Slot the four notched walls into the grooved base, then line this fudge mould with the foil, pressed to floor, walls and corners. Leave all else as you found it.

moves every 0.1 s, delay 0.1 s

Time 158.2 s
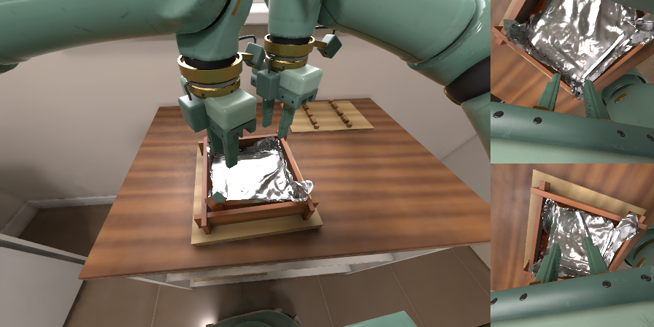C550 R516557320500600499564499423036e585522307 L492557300500600501564500423036e421511285 E490550

R492507505500482501500 L508506494500482500500
R492507505500482500500 L508507494500482500500
R491507504500482500500 L508508494500482500500
R490507503500482500500 L507508494500482499500e504500501
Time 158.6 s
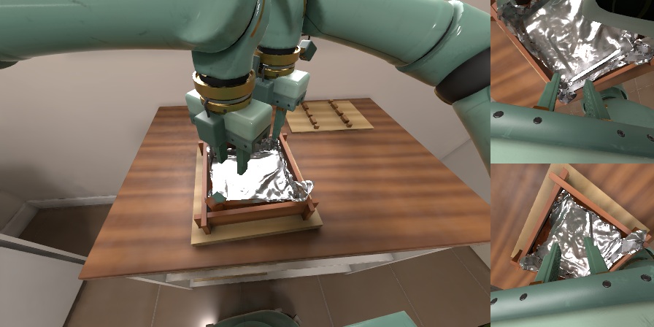C550 R513560322500600499581499441036e582522308 L495560298500600500581501441036e424508285 E490550

R489509500500482500500 L507509495500482499500
R487510499501482501500 L506509497500482500500
R487510499501482501500 L505510497500482500500
R487510498500482500500 L505510497500482500500
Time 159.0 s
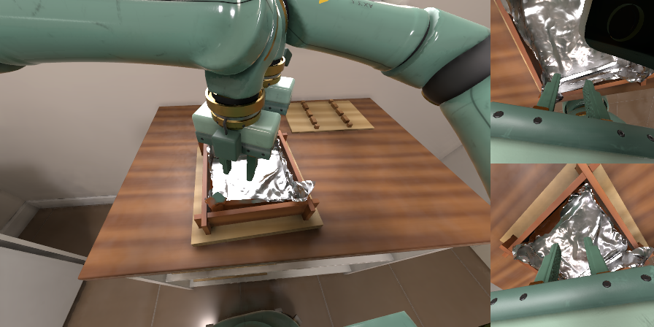C550 R507564323500600500595500468036e578522309 L498564296500600500595500469036e427507285 E490550

R487511497500482500500 L504511497500482500500
R486511496500482500500 L504511497500482500500
R486510496500482500500 L504511497500482500500
R485511497500482500500 L503512498500483500500
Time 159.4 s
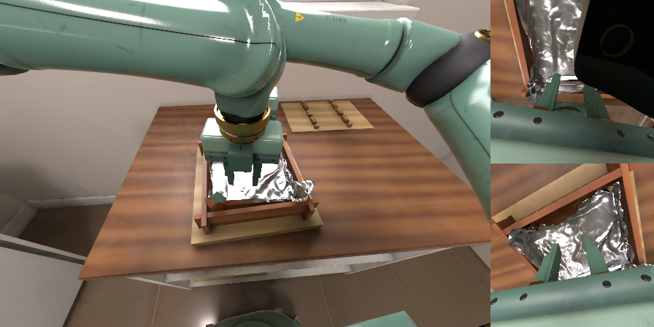C550 R501569322501600500600499495036e573524310 L500569295499600500600501496036e429505284 E490550

R489516498501487501500e491512503 L503516498501487499500
R493521497501492501500 L502522499501492499500
R497526497 L501527501
R499529499 L500529501
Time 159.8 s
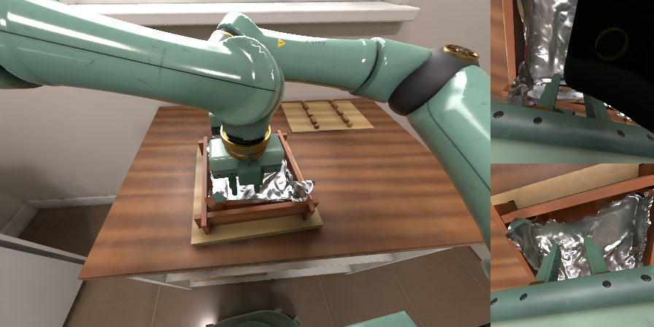C550 R497577321500600500599500513036e569528311 L501578295500600501599500513036e431507285 E490550

R500524503500500500500 L501525498500500500500
R500516507 L501517496
R499509510 L501509493e502509503
R498505512 L501505490e500506502
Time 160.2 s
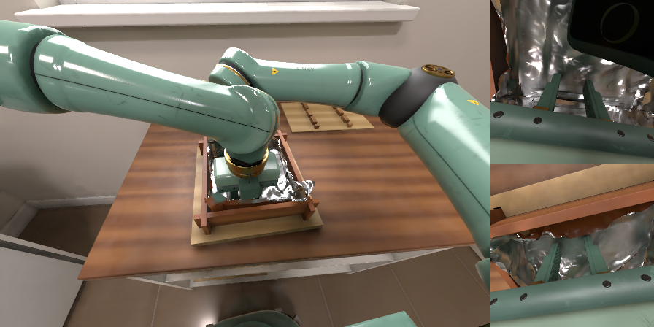C550 R497586323500600500599500513036e569534312 L501587295500600500599500513036e432513288 E490550

R498502513 L501501489e501500500
R498500513 L501499489
R498498512 L502499489
R498498511 L502499490
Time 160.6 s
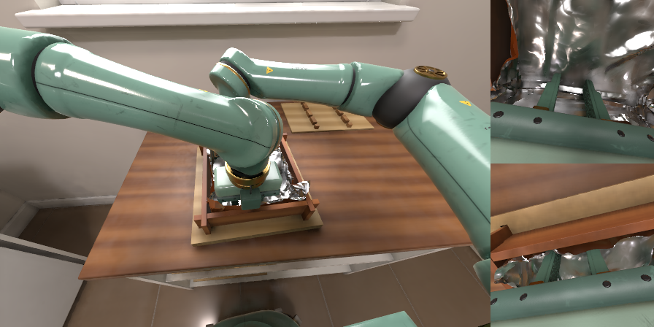C550 R496588329500600500599500513036e567535312 L502588290500600501599500513036e432514288 E490550

R499495507 L501496493
R500492502 L500492496
R500489500 L500489497
R500489500 L500489498
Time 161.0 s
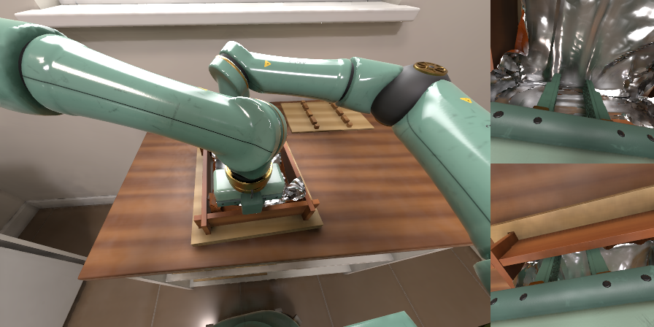C550 R496586332500600500599500513036e565533312 L502586288500600501599500513035e432512287 E490550

R500490500 L501490499
R500491499 L501490500
R501492492 L499491507
R503492485 L498491513
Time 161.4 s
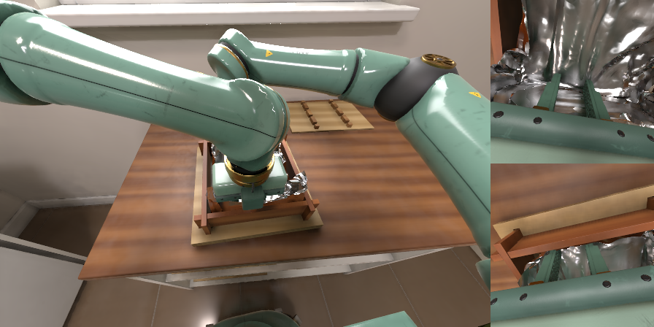C550 R496582331500600500599500513036e565531312 L502582288500600501599500513036e432509286 E490550

R504486487 L500486511
R505477493500500500540 L503477507500500500540
R507465497500500500540 L504466503500500500540
R507456500499500500540 L505457501500500500540
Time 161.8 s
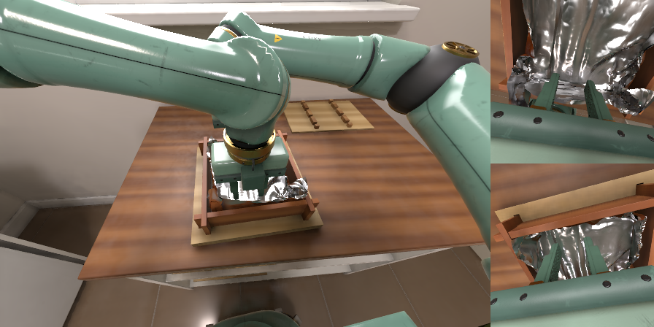C550 R497576327500600500599500513036e568527311 L502576292500600500599500513040e432506285 E490550

R506452501499500500540 L507452498500500500539
R505454502500500500540 L508454496
R504461503500500499540 L508462497
R503470502500500499534 L506471498
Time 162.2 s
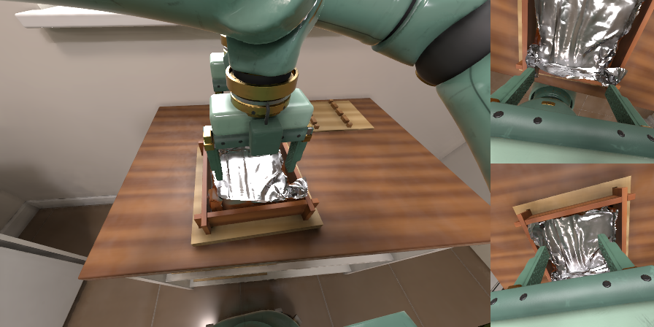C550 R500556328500600500599500513076e569515308 L505556292500600500599500513110e434495280 E490550

R501484501 L503484499
hold
hold
hold
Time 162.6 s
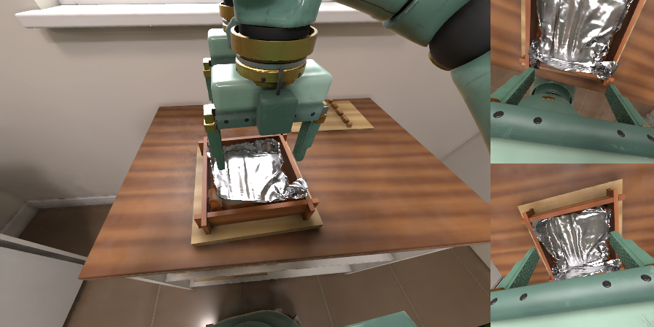C550 R501549329500600500599500513110e568509307 L507549292500600500599500513110e436491277 E490550

R506502498500508500490 L495503501500508500490
R512505496500516500500 L490507503500516500500
R513508496500519500500 L489509504500519500500e488519511
R512508496500519500500 L490508504501519501500
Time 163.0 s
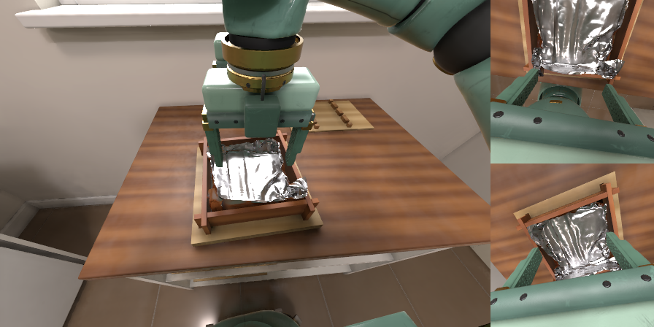C550 R504550328500600500600500498100e571511307 L504551293500600500600500498100e433494279 E490550

R512508495500519500500e513513502 L489507504501519501500
R511507494500519500500 L489507505500519500500
R510507495500519500500 L490507505500519500500
R509506494500519500500 L490507506500519500500
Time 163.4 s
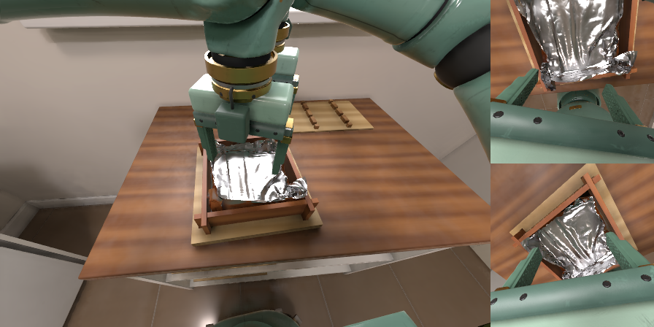C550 R508554326500600500596500473100e576516308 L500554295500600501596500472100e429501282 E490550

R509506493500519500500 L492506505500519500500
R508505492500519500500 L493506506500519500500
R508506492499519500500 L492506506500518501500
R507506492499519500500 L493506507500518501500
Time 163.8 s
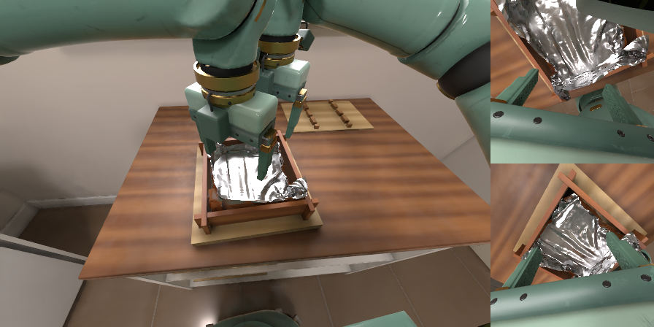C550 R512557323500600500582500443100e581519307 L496557298500600500582500443100e425508285 E490550

R506507492500519500500 L494507507500519500500
R506507493500518499500 L494508508500519500500e497520506
R504508493500518499500 L494508509500519500500e498521506
R503509493500519500500 L496508510500518500500
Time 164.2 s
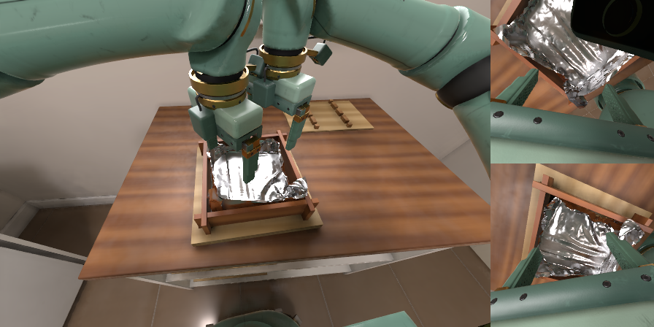C550 R515560320500600500563500422100e584523307 L493560302500600500563500422100e423515287 E490550

R503510493500519500500 L497509511501519500500
R502510493500519500500 L498510511501519500500
R501510493500519500500 L498510512500519500500
R502510493500518500500 L498510512500518501500
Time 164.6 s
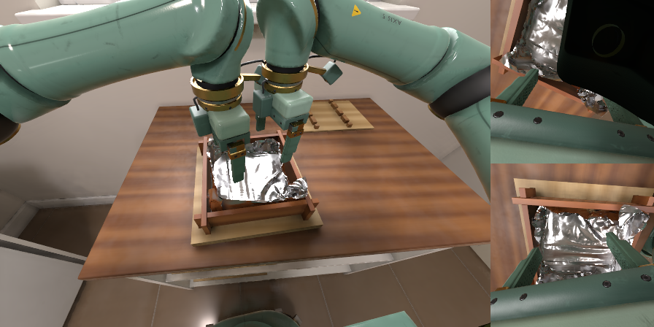C550 R516564317500600500538500407100e585528308 L492565307501600500538500407100e423523289 E490550

R502510494500517500500 L498511510501517501500
R501513494499516500500 L498513508501516500500
R500522497500510500500 L499522505500510500500e501527502
R501530500500503500510 L500530502500503500510e500531501
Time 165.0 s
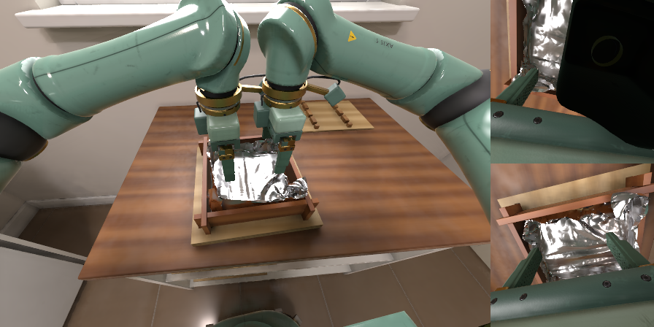C550 R516570315500600500514500401100e586534308 L491570311500600500514500401100e424531290 E490550

R502528502 L499528502
R502521504 L496520504
R504513507 L492512506
R508507508 L489507506
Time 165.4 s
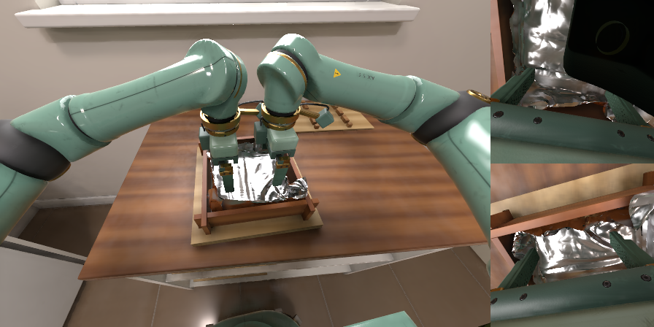C550 R517581317500600500513500401110e587541307 L490581313500600500513500401110e423542290 E490550

R511504506 L487505503
R513503504 L487504500
R511506502 L489506499
R508510501 L491509499
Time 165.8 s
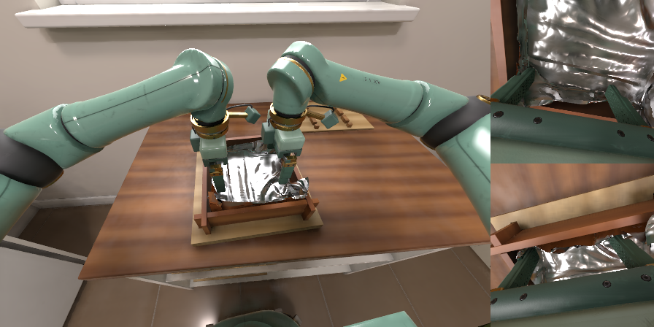C550 R521583319500600500513500401110e591543306 L485584314500600500513500401110e419544289 E490550

R506511501 L492512499
R505509500 L494510499
R499502496 L502502497
R493495491 L510495494
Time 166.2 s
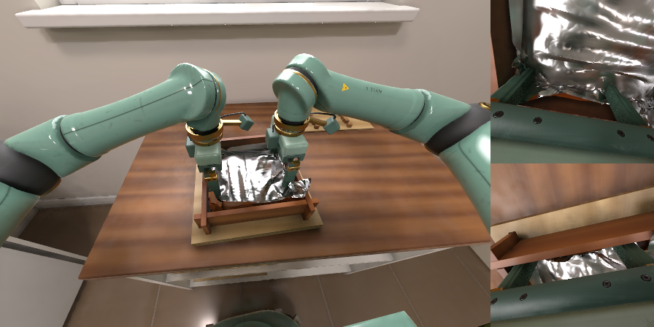C550 R524588320500600500513500401110e594545305 L482588314500600501513500401110e416548287 E490550

R488491487498500500500 L516492490498500500500e512494505
R487491484495500499500 L518492488495500499500e514495505
R489495482490500499500 L516495486491500499500e513495504
R493498479488500499500 L513497484488500498500
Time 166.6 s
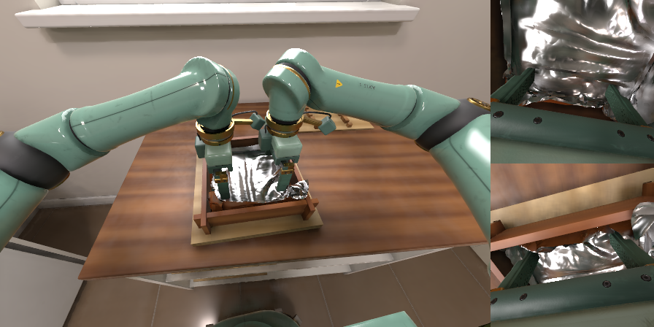C550 R519585314501600495513495401110e590544306 L488585310501600495513495401110e420546289 E490550

R500499481492500499500 L506499483492500499500
R506499485 L498500484
R511500491 L491500488
R514501497 L488500493
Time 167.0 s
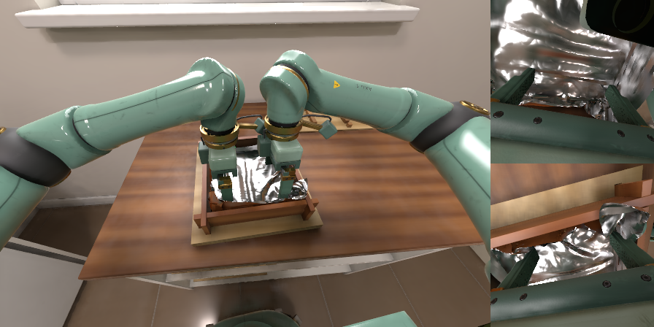C550 R520585307502599485513485402110e588546307 L489585303502599486513486402110e422544290 E490550

R513504500503500500500 L488503496503500500500
R511506500507500501500 L489505497507500501500
R510507500510500501500 L490507497509500501500
R509508500510500501500 L492507498509500501500
